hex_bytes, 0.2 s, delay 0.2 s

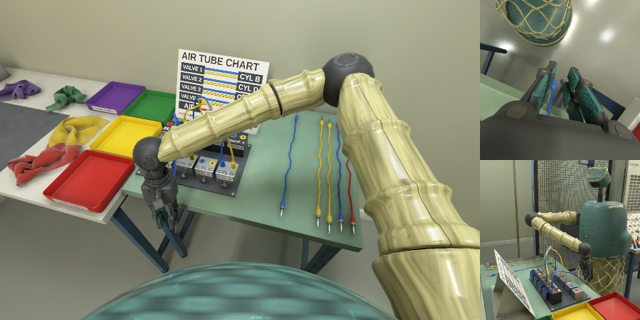R -220 624 304, -1 96 -27, -100 0 4, 23. Camera 1453, 0 76 65, 100 0 0

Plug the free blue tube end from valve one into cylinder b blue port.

7C87FF87B800800800CB3
